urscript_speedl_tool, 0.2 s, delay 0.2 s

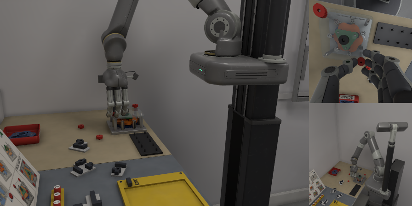R -157 369 1157, 0 100 -1, 39 0 -92, 19, tips 0 -20 175, 30 14 176, 0 22 178, -30 15 176. Base. Camera 467, 0 28 96, 100 -2 0

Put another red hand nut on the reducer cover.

speedl(in_tool([0.007, 0.004, 0.002, -0.02, 0.00, 2.16]), a=5)
rq_move(249)
set_thumb([0.000, 0.009, -0.001])
set_index([0.000, 0.000, 0.000])
set_middle([0.000, 0.000, 0.000])
set_ring([0.000, 0.000, 0.000])
set_base([0.000, 0.000, 0.00])
